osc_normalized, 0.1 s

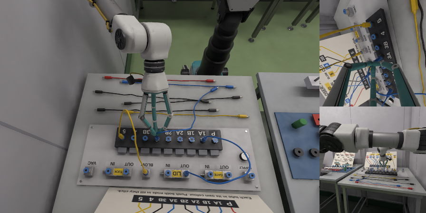R 590 -396 100, 66 -3 -75, -45 78 -43, 0, tips 0 -5 200, 2 3 200, -5 5 200. Base. Camera 762 -381 654, -43 0 -90, 3 100 -1

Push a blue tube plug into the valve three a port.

[0.000, 0.000, 0.000, 0.000, 0.000, 0.000, 0.61, 0.000, 0.013, -0.013, -0.019, -0.013, -0.019, 0.019, -0.007, -0.019, 0.000, 0.000, 0.000]
